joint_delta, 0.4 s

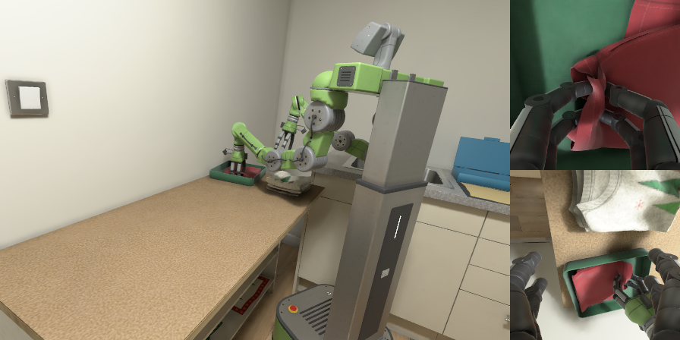R joints -24 4 90 33 117 165 11, 497 38 187, 4 22 -97, -56 81 16, 125, tips 18 -71 147, 18 70 147, -18 71 147, -18 -70 147. L joints 9 11 50 51 136 137 -108, 593 250 20, 9 -11 -99, 64 -76 14, 3, tips 18 10 144, 18 -9 143, -18 -10 143, -18 9 143. Torso joints 618. Base. Camera -631 944 466, 80 -53 -28, -52 -85 10

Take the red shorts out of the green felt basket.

R500498502500499501500499t500500500i500500500m500500500r500501500 L497500520492485523483497t500483491i500525486m500527486r500473485 B500500500
